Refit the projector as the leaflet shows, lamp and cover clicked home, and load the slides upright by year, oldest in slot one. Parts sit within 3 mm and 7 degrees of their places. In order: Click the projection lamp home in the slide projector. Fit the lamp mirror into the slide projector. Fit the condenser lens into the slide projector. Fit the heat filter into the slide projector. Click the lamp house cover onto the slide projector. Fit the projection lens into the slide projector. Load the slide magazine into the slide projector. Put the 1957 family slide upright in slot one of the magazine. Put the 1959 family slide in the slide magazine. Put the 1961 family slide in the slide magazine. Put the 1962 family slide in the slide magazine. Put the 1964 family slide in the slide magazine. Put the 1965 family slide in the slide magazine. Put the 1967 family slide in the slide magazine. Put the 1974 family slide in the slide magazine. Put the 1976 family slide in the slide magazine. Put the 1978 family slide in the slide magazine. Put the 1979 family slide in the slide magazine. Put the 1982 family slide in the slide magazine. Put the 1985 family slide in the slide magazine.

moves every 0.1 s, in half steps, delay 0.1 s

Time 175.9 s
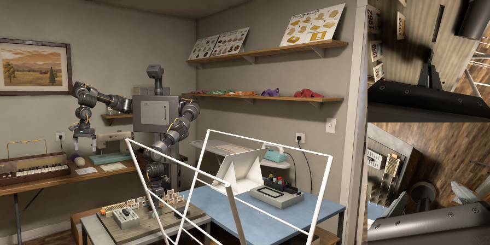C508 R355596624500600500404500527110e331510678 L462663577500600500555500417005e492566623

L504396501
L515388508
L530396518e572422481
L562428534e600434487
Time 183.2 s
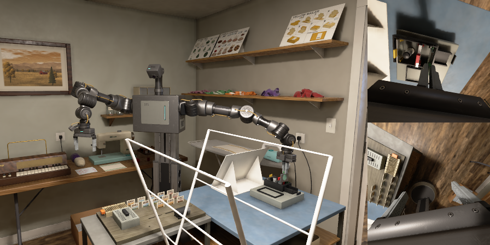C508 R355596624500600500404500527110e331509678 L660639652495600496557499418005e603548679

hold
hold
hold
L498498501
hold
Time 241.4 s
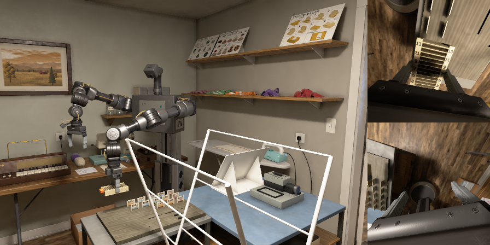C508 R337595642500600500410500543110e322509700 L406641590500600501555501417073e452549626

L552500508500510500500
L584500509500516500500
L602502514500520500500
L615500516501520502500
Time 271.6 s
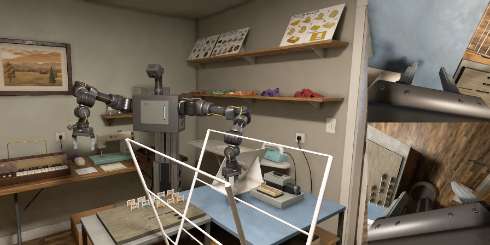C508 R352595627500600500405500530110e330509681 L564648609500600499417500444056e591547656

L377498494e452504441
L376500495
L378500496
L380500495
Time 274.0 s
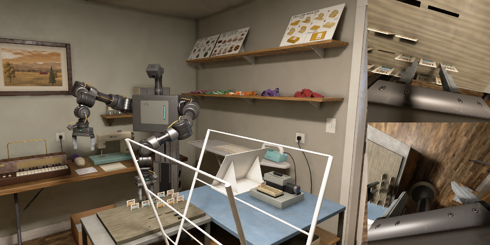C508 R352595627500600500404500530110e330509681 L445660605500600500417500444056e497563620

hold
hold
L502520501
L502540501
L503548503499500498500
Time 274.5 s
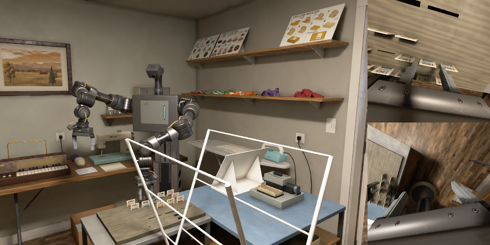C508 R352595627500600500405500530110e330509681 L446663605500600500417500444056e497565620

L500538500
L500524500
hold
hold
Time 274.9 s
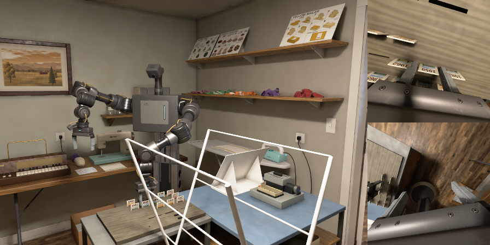C508 R352595627500600500405500530110e330509681 L446669605501600500417500444056e495569622

hold
hold
L500500500500500500490
hold
hold
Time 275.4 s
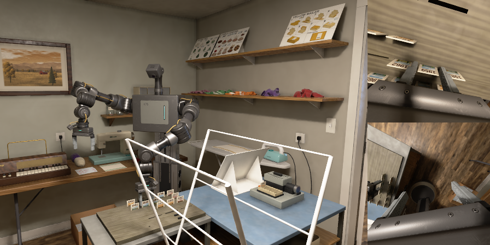C508 R352595627500600500405500530110e330509681 L446669605500600500417500444050e495569622

hold
hold
L500500500500500500496
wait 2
L501476502
L501448502
L500416500
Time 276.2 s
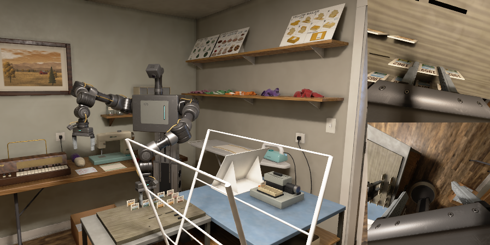C508 R352595627500600500405500530110e330509681 L446667605500600499417500444049e496568622

L504400501
L521392500e538418479
L542400502e557414481
L576432505500500500500e583436486
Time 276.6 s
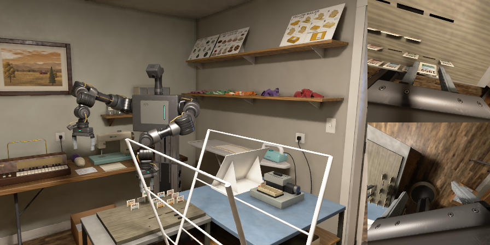C508 R352595627500600500405500530110e330509681 L448647605500600499417500444049e501556618

L602464508
L619490507
L621496507501500502500
L621500508
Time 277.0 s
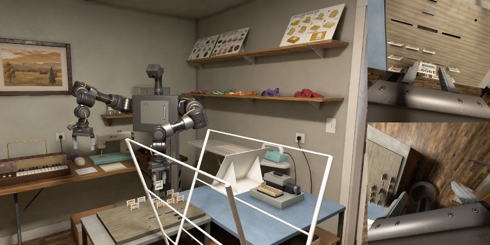C508 R352595627500600500405500530110e330509681 L468640606500600499417499444049e520548616

L617500510
L615500508500500500500
L617500508e609488539
L619500507e605484545
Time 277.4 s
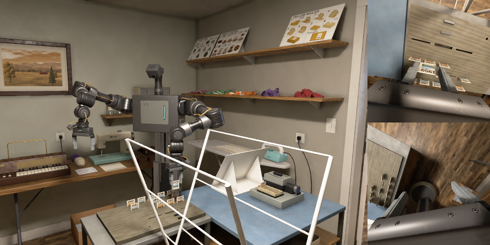C508 R352595627500600500405500530110e330509681 L494640608499600499417498444049e549546622

L619500507501500502500
L619500509
L617500510
L617500508498498501500
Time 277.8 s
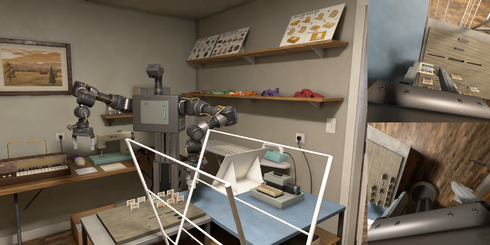C508 R352595627500600500405500530110e330509681 L515640609498600499417497444049e564545630

L617500508
L619500507
L619500507
L619500507498500501500
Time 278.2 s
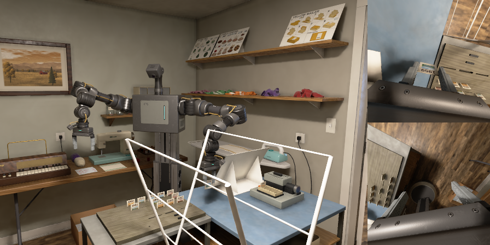C508 R352595627500600500405500530110e330509681 L539640610497600498417496444049e581544644

L619500507
L617500508
L615498508
L617498510498500501500
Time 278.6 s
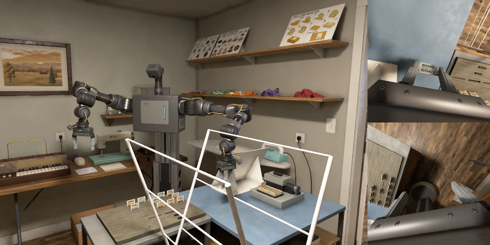C508 R352595627500600500405500530110e330509681 L565640611497600497417496444049e594543660

L615500510
L616500518
L614500527500498500500
L612500540
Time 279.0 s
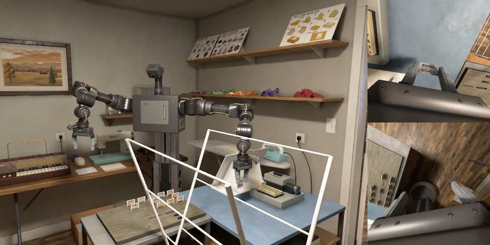C508 R352595627500600500405500530110e330509681 L586640614496600497417495444049e598543668

L604500551498500501500
L600498563498500501500
L594498573
L588498581e519498565
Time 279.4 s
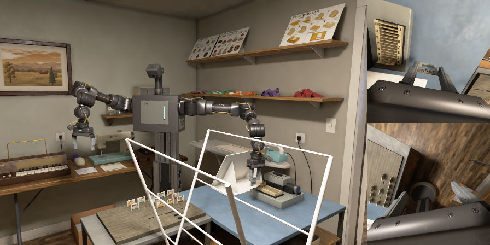C508 R352595627500600500404500530110e330509681 L606640624495600496418494444049e603542679

L580500583501500502500
L573502579499500502500
L567506574
L546522551
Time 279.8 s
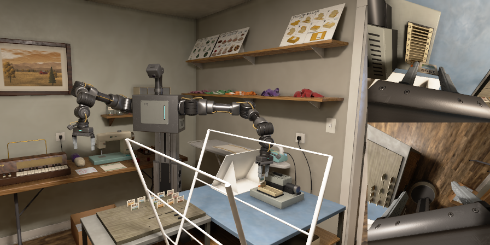C508 R352595627500600500405500530110e330509681 L623640640494600495418492444049e606541691

L526538532
L508546514
L501538504
L498522501
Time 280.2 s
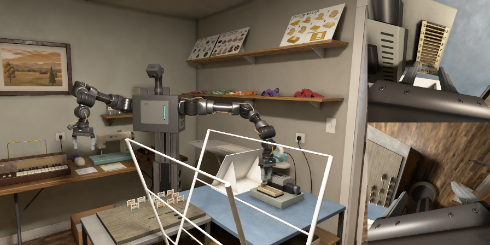C508 R352595627500600500405500530110e330509681 L628649646494600496418492444049e606541692

hold
hold
hold
L500500500
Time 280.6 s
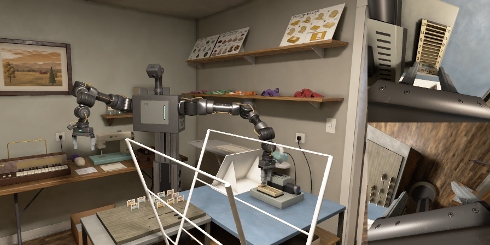C508 R352595627500600500405500530110e330509681 L628649646494600495418492444049e606542692

hold
hold
hold
hold
L498502501
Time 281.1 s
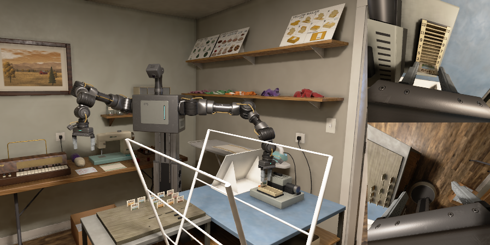C508 R352595627500600500405500530110e330509681 L628650646494600495418492444049e606542692

L498506501
L500510500
L502510501
L502508501
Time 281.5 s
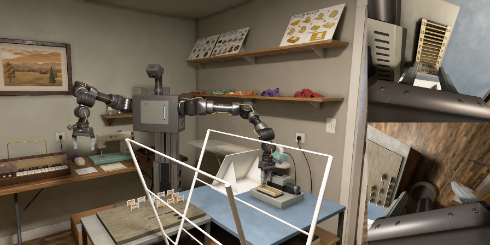C508 R352595627500600500405500530110e330509681 L627651646494600495418492444049e606542691

L501506502
L500504500501500498500
L500504500
L499504498501500498500
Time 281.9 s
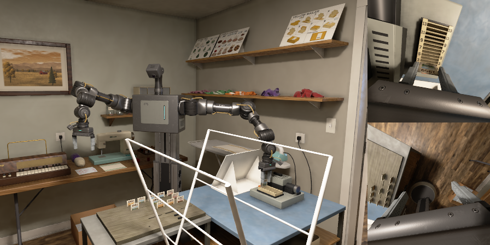C508 R352595627500600500405500530110e330509681 L628652646494600496418493444049e606542690

L499504498501500498500
L498504499503500495500
L498504499
L498504499501500496500
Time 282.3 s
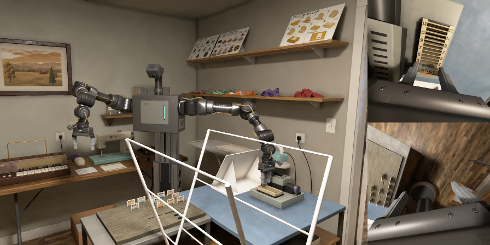C508 R352595627500600500405500530110e330509681 L627653646497600497418496443049e606542689

L500504500501500498500
L499506498503500497500
L499506498503500497500
L498508499
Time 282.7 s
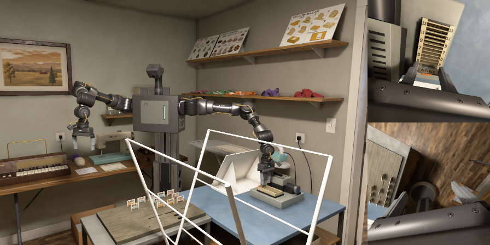C508 R352595627500600500405500530110e330509681 L627654646499600499418498443049e605543688

L500508500
L500510500
L500512500
L500510500
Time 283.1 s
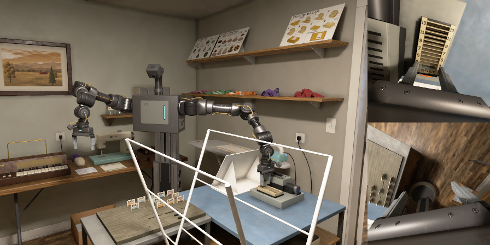C508 R352595627500600500404500530110e330509681 L627656646500600499418499443049e605543686

hold
hold
hold
L500502500500500500510
L500502500500500500507
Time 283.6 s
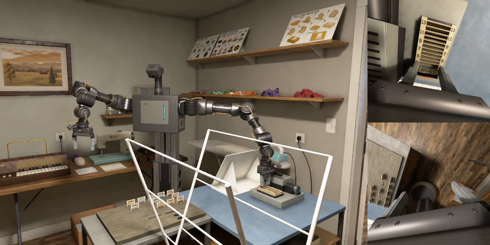C508 R352595627500600500405500530110e330509681 L627657646500600500418500443049e605543685

hold
L500500500
hold
hold
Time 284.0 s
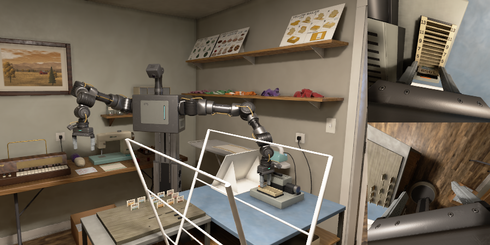C508 R352595627500600500405500530110e330509681 L627657645500600500418500443056e605543685

hold
hold
L500474500
L494452495
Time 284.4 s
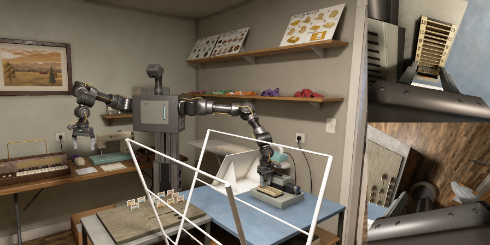C508 R352595627500600500405500530110e330509681 L627657646500600500418500443056e605543685

L472452469
L445468441
L427486415
L421496406
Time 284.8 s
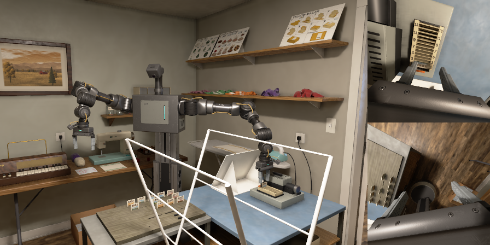C508 R353595627500600500405500530110e330509681 L622649640500600499418499443056e605542687

L418500403
L419500407
L414500413
L410500420
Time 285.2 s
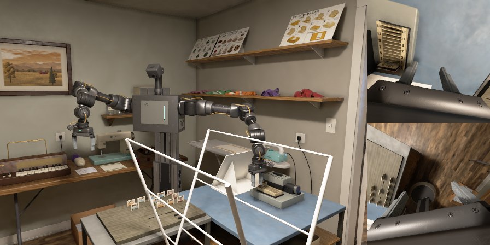C508 R352595626500600500405500530110e330509681 L606648622500600500418500443056e600544673

L403498430
L393498441
L384500461
L382500480500502500500
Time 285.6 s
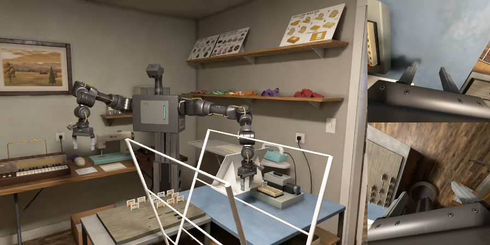C508 R352595627500600500404500530110e330509681 L584648606500600500418500443056e591546657

L382500501
L380498516
L382500532e480504475
L383500542e477502471
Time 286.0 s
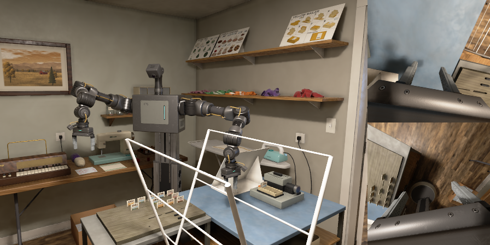C508 R352595627500600500405500530110e330509681 L563648606500600499417500444056e588547652

L387500549
L386500552
L390500551
L390500551
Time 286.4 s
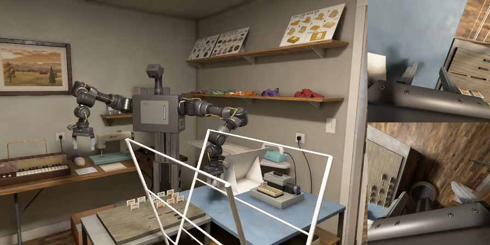C508 R352595627500600500405500530110e330509681 L540648616500600499417500444056e583549646

L388500553e438516445
L386500552e426518440
L386500552e415518437
L388500551e405520438
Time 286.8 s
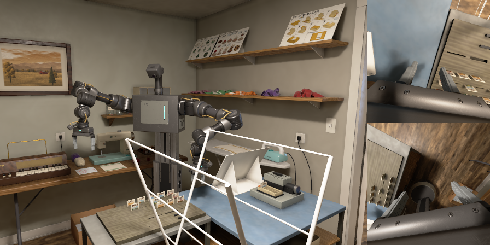C508 R352595627500600500405500530110e330509681 L518648626500600499417500444056e571552636

L388500553e392516438
L388500551e376508438
L394506550e370510448
L401516546e371510458
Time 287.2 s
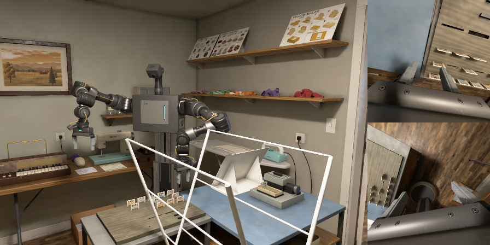C508 R352595627500600500405500530110e330509681 L496648637500600499417500444056e550555624

L425534536e400522477
L448550523
L475552514
L493542504501502502500
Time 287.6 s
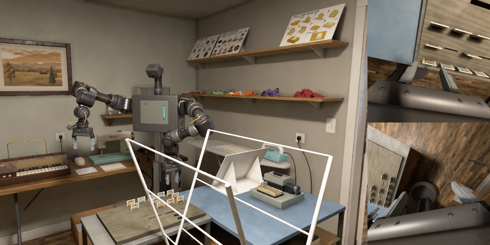C508 R352595627500600500405500530110e330509681 L480655644501600499417500444056e528560619

L500524500
hold
L500500500500500500500
hold
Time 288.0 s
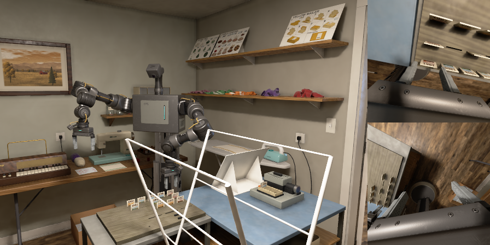C508 R353595627500600500404500530110e330509681 L479660645500600500417500445056e528564620

hold
hold
L500520500
L500538500
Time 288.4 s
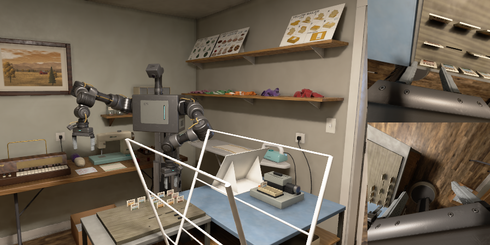C508 R352595627500600500405500530110e330509681 L479660645500600500417500445056e528565620

L500546500
L499536498
L500522500
hold
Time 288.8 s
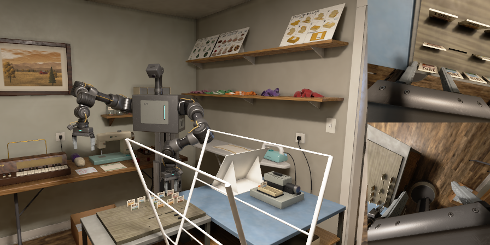C508 R352595627500600500405500530110e330509681 L479669645500600500417500445056e528570622

hold
hold
L500500500500498500490
hold
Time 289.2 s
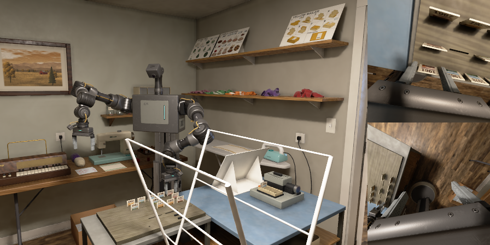C508 R352595627500600500405500530110e330509681 L479669645500600500417500445056e528571622

hold
hold
hold
hold
L501474502500500500496
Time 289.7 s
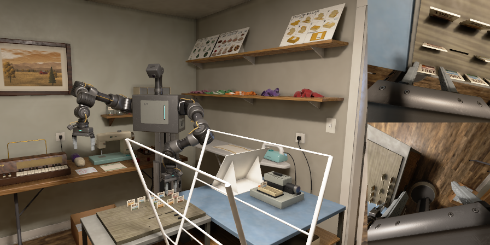C508 R352595627500600500405500530110e330509681 L479669645500600500417500444049e528571622

L501446502
L500414500
L503398497e496424480
L519392488e516406483
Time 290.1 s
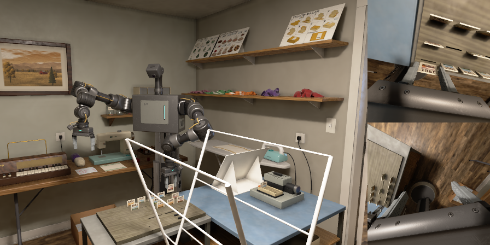C508 R352595627500600500405500530110e330509681 L479657645499600500417499444049e528565620

L544404479e541396492
L575436466e582418511
L598468457500500500500e619450530
L609492452e634478546
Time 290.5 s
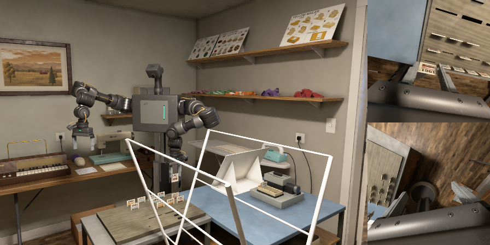C508 R352595627500600500405500530110e330509681 L491641639500600500417500444049e543545620

L612498449499500502500e632490561
L612500449e625500570
L610500449e610494570
L608498450
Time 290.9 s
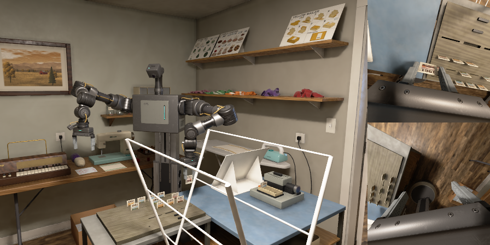C508 R353595627500600500404500530110e330509681 L511640629499600500417499444049e563544629

L608500448498500501500
L610500447
L610500449498498501500
L610498449498498501500
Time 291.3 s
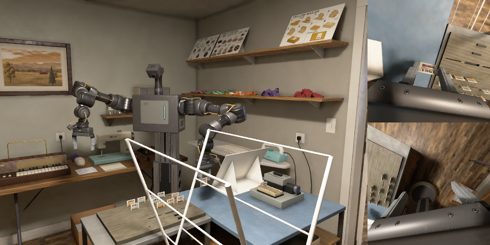C508 R352595627500600500405500530110e330509681 L532640619498600499417498444049e580542643

L608500450
L608500450498500501500
L609500454
L614498461498500501500e519496524
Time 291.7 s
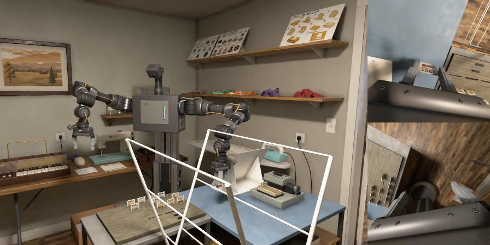C508 R352595627500600500405500530110e330509681 L554640608497600498418497443049e588542651

L617500472498500501500e517496524
L618500489e519496528
L619500507498500501500
L616498527
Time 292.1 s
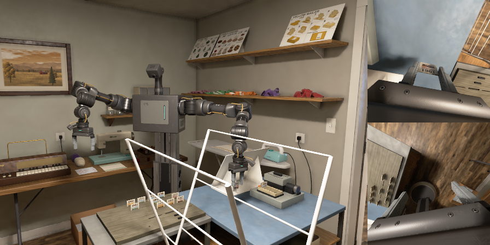C508 R352595627500600500404500530110e330509681 L581640604496600498418495443049e593541658

L610500543498498501500
L602500558498498501500
L596500572
L589498583
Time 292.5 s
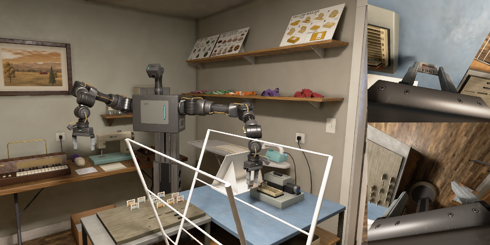C508 R352595627500600500405500530110e330509681 L599640612495600497418494443049e598542667

L584498588498500501500
L580500589
L580500589e523508572
L575500585501500502500e515508564
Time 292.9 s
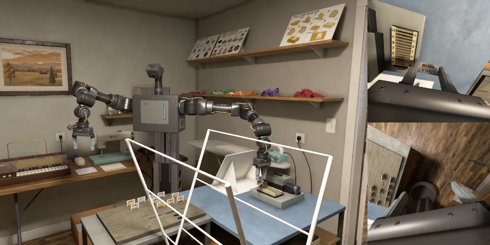C508 R352595627500600500405500530110e330509681 L616640629495600496418493443049e604542683

L565506575e510506549
L548522557e505502526
L529540535e501508504
L510546514e497508488
